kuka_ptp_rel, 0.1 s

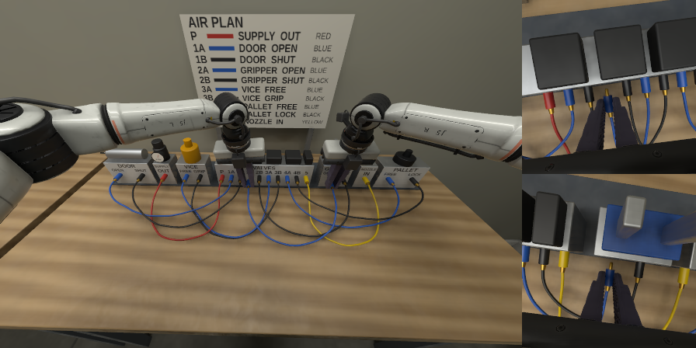R joints 97 42 -98 88 -92 80 -132, 560 -233 57, 17 -1 -99, -3 -100 0, 14. L joints 97 17 -99 76 -87 75 -122, 566 40 58, 17 -10 -98, -3 -100 9, 14. Torso joints 327. Base. Head 0 41. Camera 154 0 454, 75 0 -66, 0 -100 0

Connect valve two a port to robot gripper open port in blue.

R: PTP_REL {A1 -0.09, A2 -0.39, A3 0.05, A4 -0.82, A5 0.26, A6 0.15, A7 -0.49}
R: GRIP(0.0)
L: PTP_REL {A1 -0.05, A2 -0.26, A3 0.05, A4 -0.58, A5 0.08, A6 0.05, A7 -0.33}
L: GRIP(0.0)
